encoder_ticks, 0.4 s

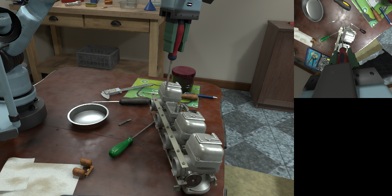R joints 34 42 71 -3 95 -132, 393 -283 264, -11 0 -99, 98 14 -11, 32. Camera 26 -741 424, 47 74 -48, 85 -52 3
2437,2526,2858,2010,3132,543,32

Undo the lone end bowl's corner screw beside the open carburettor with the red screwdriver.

2435,2549,2826,2003,3136,956,22
